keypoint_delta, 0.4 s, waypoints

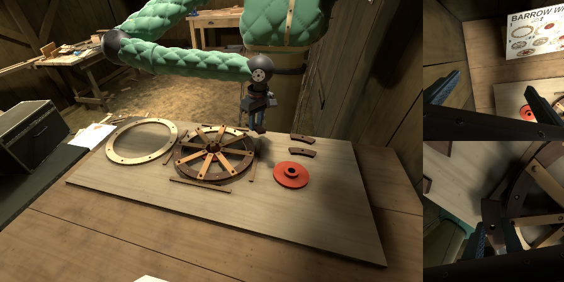R 128 451 609, 0 100 -1, -83 0 -55, 28. L 272 100 38, -6 98 -19, -79 7 61, 110. Camera 531, -6 64 76, 100 9 0

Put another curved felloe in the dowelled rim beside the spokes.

R428510539473500490527500513 L500499501
